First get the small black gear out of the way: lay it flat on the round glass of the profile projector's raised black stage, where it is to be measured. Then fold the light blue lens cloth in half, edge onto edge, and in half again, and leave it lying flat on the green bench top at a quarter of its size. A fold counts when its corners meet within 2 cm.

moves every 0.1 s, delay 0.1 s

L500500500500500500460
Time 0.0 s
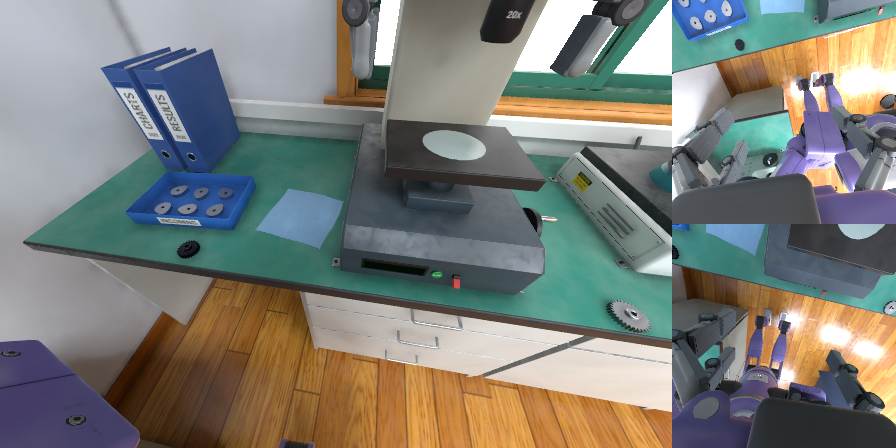C548 R525509298500600500599500483128e600474270 L445483289500600500599500483128e395464236

R503501500 L497507502500497500460e492507506
R507502499 L494518506501493499460e481517512
R512503498 L490531511502488497500e475525511
R515504498 L486541515502484497460e473528504
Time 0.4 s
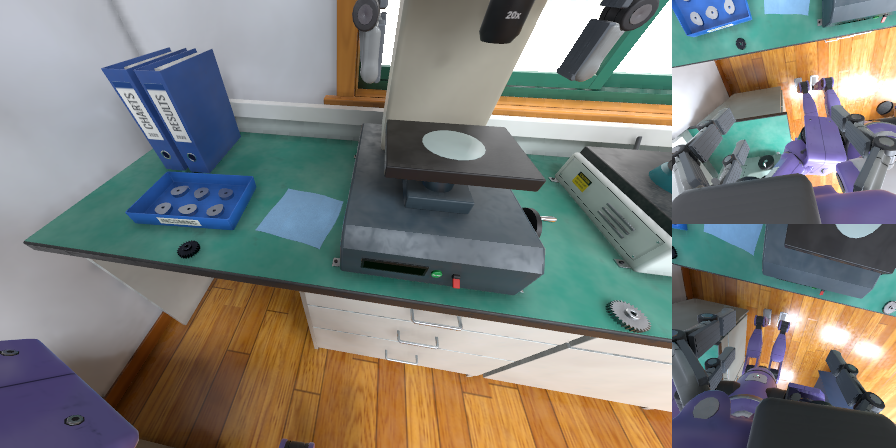C548 R526510298500600500599500483128e601475270 L444487290501600501599500489126e391467239

R519505497 L484547516503482497460e472532504
R523506496 L483549516503480496460e471537505
R526507495 L484550517503480496460e478530495
R528507496 L484549517503481497500e490512478
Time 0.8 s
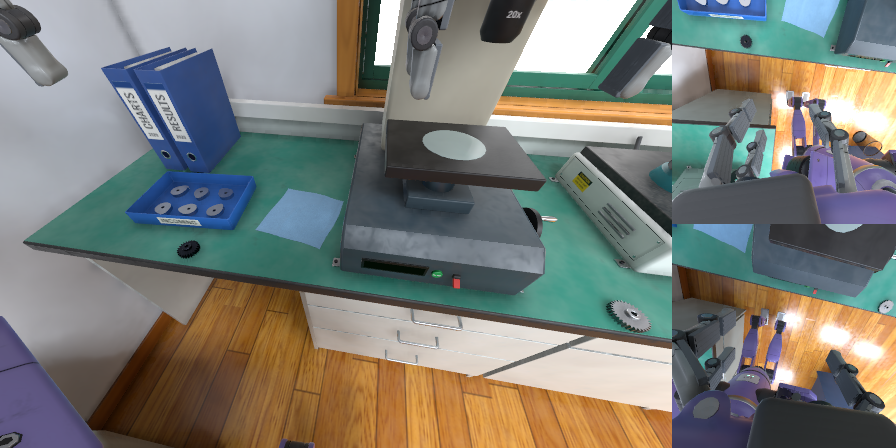C548 R536512296500600500599501483128e608478265 L436510298507600507598492520065e378482241

R530507495 L483548516503480497500e498501469
R531507494 L482549516503479497500e497505476
R530508495 L481551517503479497500e498506482
R529508496 L481551518504479497500e502499484
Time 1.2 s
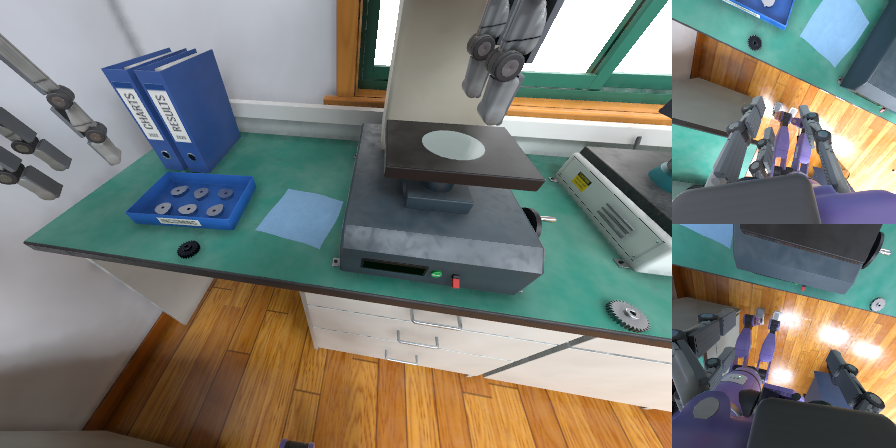C548 R548515294499600500599501483128e617483257 L430530305509599512588487545046e374487232

R530508495 L481551518504479497500
R531507495 L481550517504479497500
R529507496 L481550517503480497500
R526507496 L481551518504479497500
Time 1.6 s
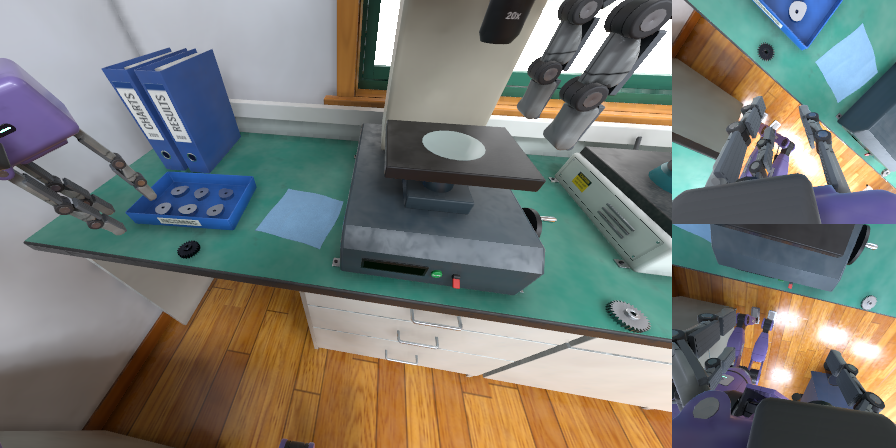C548 R563519292499600500599501483128e625489247 L421556314510597520566478572046e375486228

R524507496 L480551518504479497500
R523506496 L480550517504479497500
R520505497 L481549517504479497500
R518504498 L481547516503481497500
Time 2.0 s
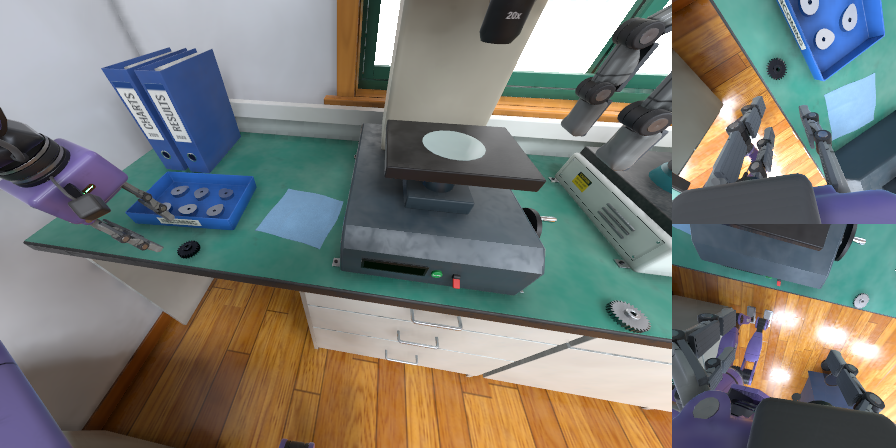C548 R574522290500600500599501483128e630494238 L414579322508596528539472588046e375485234

R515504498 L483542515503483498500
R513503498 L485535513503485498500
R511503498 L487528510502488499500
R509503498 L489523508502490499500
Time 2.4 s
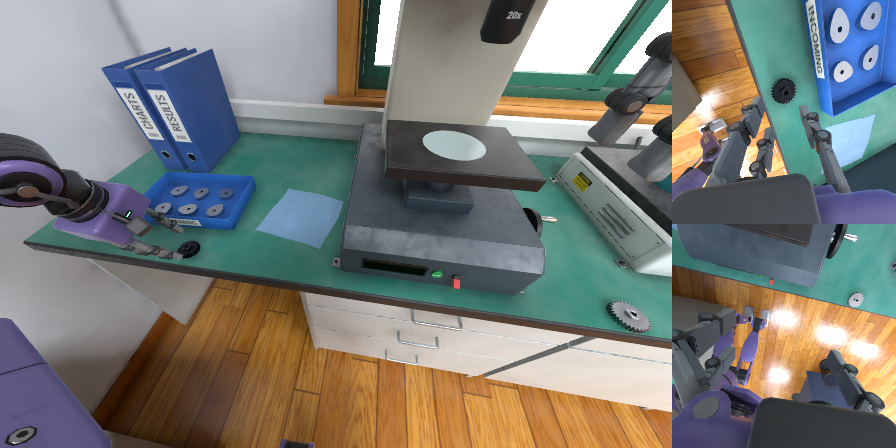C548 R580524289500600500599500483128e632497233 L408597328505594532515467593046e374489245

R507502499 L492515506501493500500
hold
L499501500
hold
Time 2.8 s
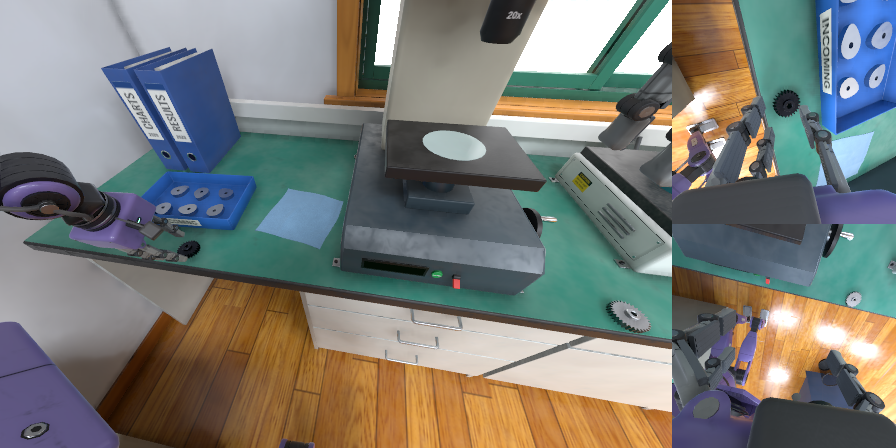C548 R582524289500600500599500483128e633498230 L405602329503594534508466594046e373493249

hold
L500501501
L500502503
L500503504
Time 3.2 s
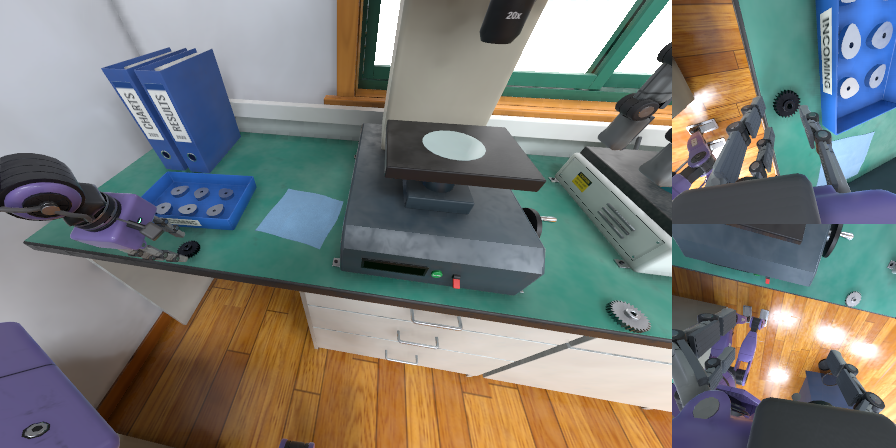C548 R582524289500600500599500483128e633498231 L405603330503594534508466594046e373493250

L500504503
L501505503
L501505503
L501504503
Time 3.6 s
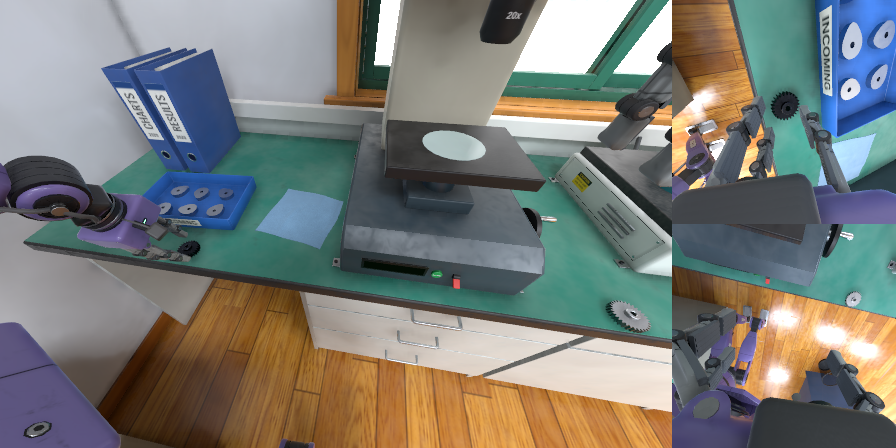C548 R582524289500600500599500483128e633498231 L406604331503594534508466594046e372495252

L500504503
L500504503
L501505503
L501505502
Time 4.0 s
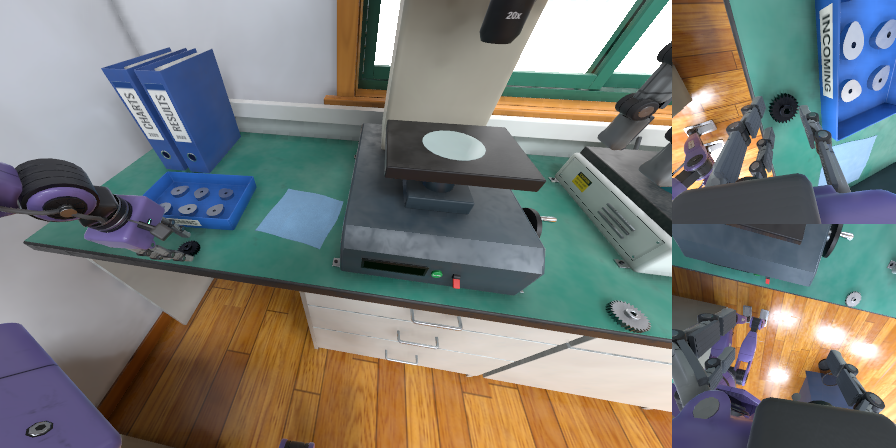C548 R582524289500600500599500483128e633498231 L406606333503594534508466594046e372496253

L500505501
L500505501
L500506501
L500506501
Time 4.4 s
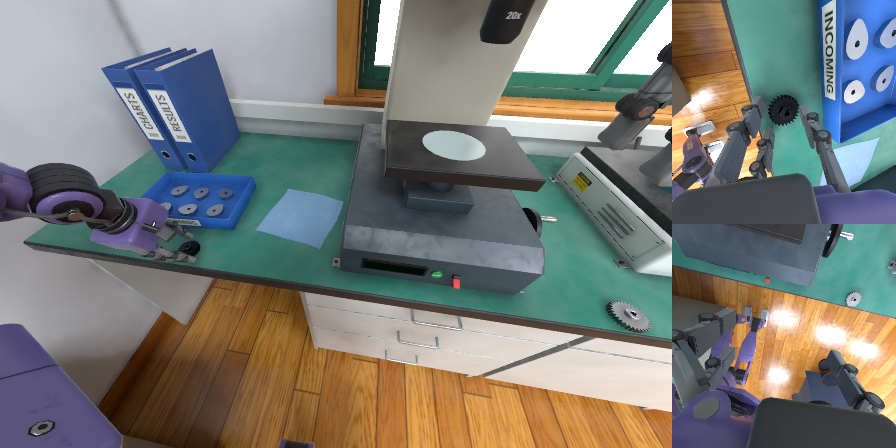C548 R582524289500600500599500483128e633498231 L406608333503594534508466594046e371498255

L500505501
L500505500
L500505500
L500500500
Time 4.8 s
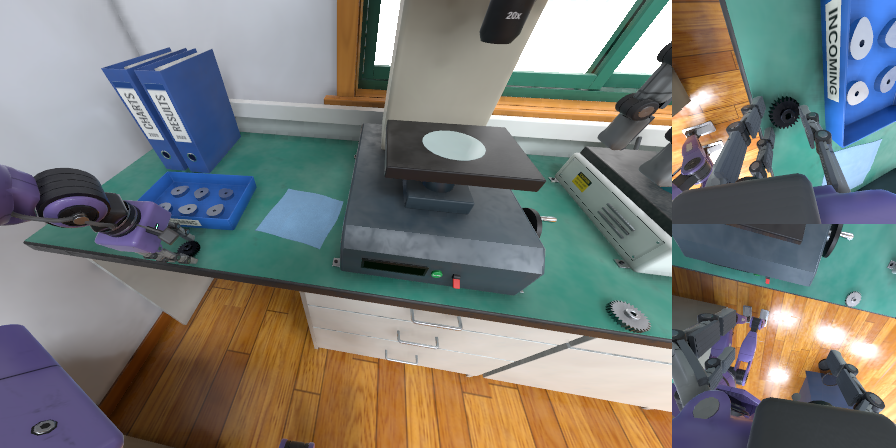C548 R582524289500600500599500483128e633498231 L406611334503594534508466594046e371500256

hold
hold
hold
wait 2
L500500500500500500473
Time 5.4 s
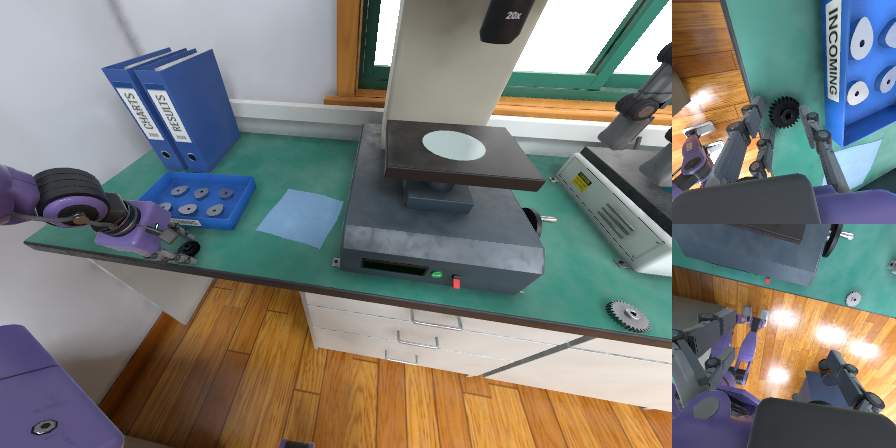C548 R582524289500600500599500483128e633498231 L406611333503594534508466594046e371500256

hold
hold
hold
hold
hold
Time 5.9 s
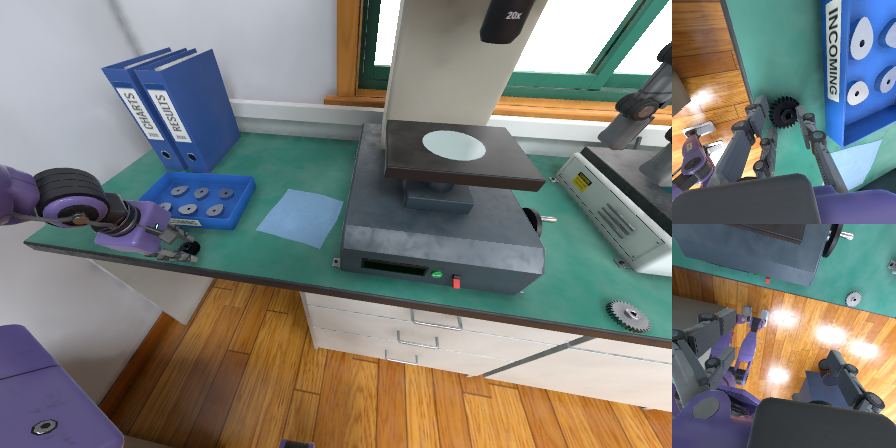C548 R582524289500600500599500483128e633498231 L406611333503594534508466594031e371500256

hold
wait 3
L501490499
L504478498
L509463497501500500500
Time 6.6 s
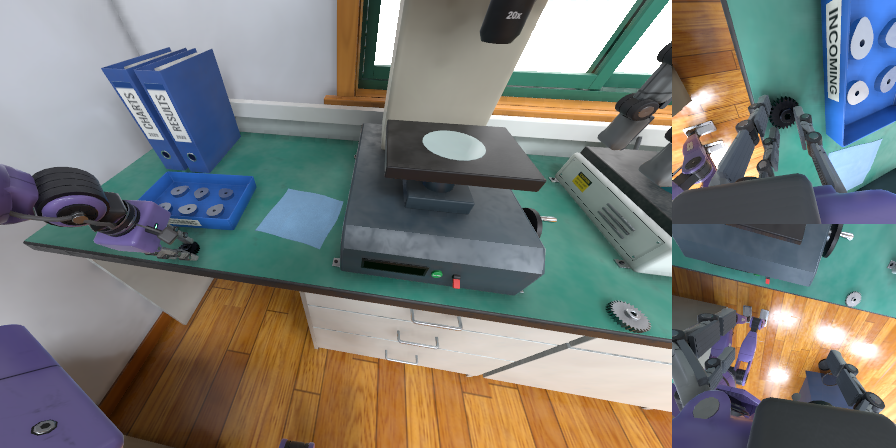C548 R582524289500600500599500483128e633498231 L406609333503594533508466594029e372498255

L515455495501501499500
L524452495501502499500
L532453495502503499500
L540459494503505499500e501496490
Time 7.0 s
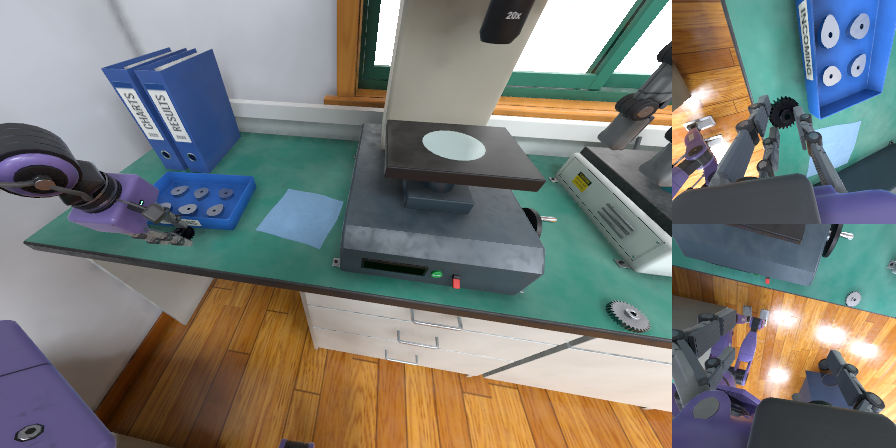C548 R582524289500600500599500483128e633498231 L413591331504594535509465593029e374490247

L547465493503505499500
L550469493503505499500
L551471493503506499500
L552471494503506498500
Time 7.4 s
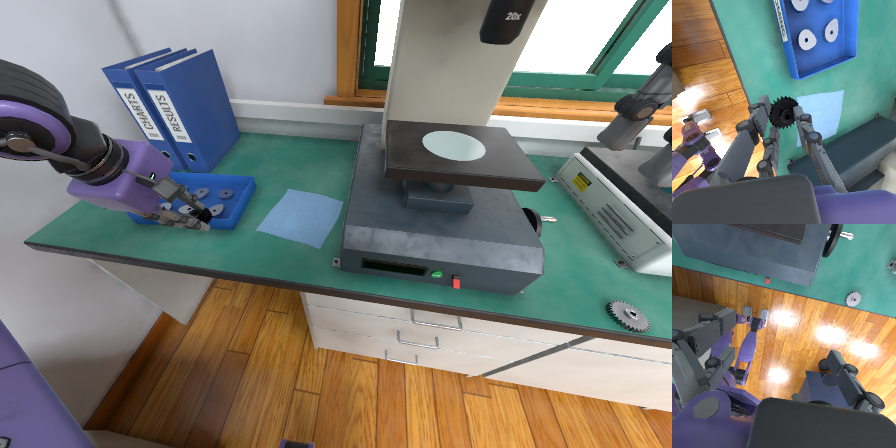C548 R582524289500600500599500483128e633498231 L432575328507592539515461591029e373490246

L552471494503506498500
L551472493503506498500
L552472493503506498500
L552472494503506499500e519551577
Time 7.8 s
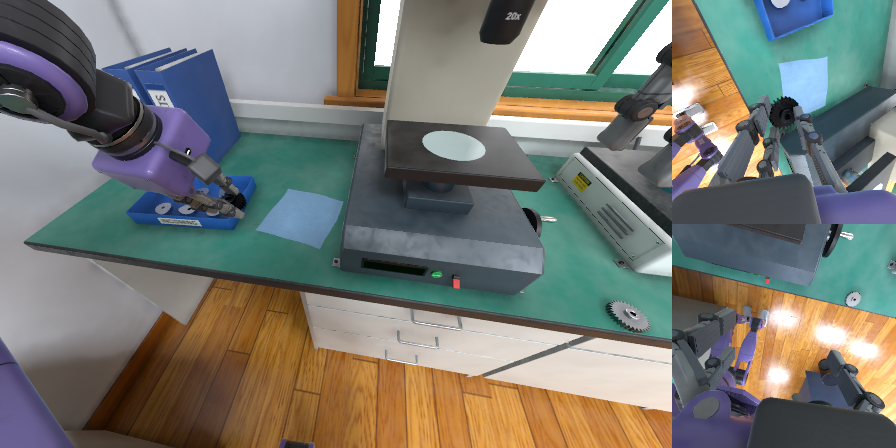C548 R582524289500600500599500483128e633498231 L455562325512590542522456587029e372501261

L553472495503505499500e535541581
L555474496503505499500e549526577
L556477496503505499500e558514568
L557480498503505499500e562502557
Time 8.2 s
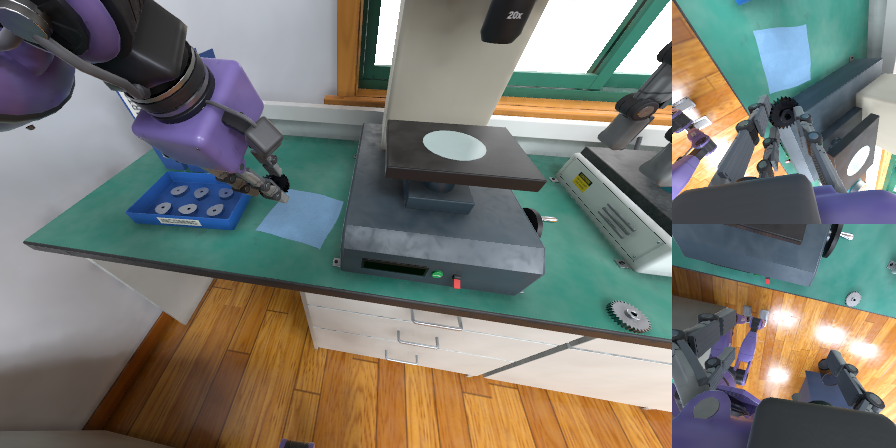C548 R582524289500600500599500483128e633498231 L478550322517588545529452583029e387519295

Re500499498 L558482499502505499500e559487542
L558485500502504498500e556478530
L558489501502504498500e552477522
L558492504502504498500e554483518
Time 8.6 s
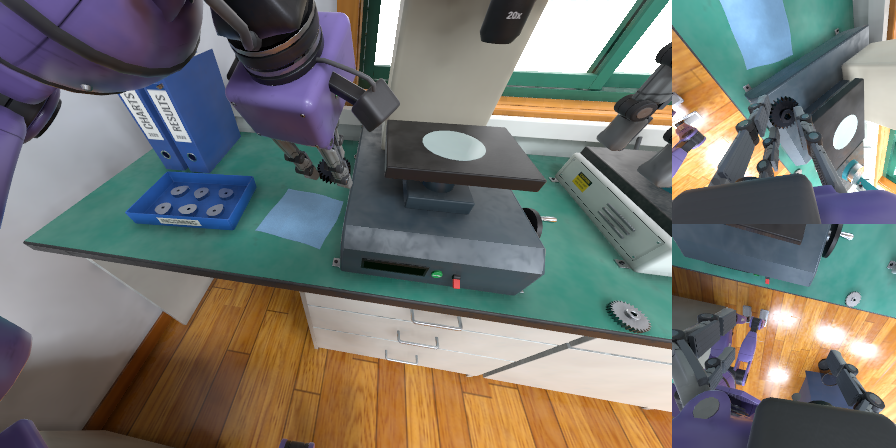C548 R582524289500600500599500483128e632498230 L503542321520586546534449579029e414515315

L557495505502503499500e551486515
L554496506502503499500e547484509
L550497506502503498500e541489506
L543498505e535494504
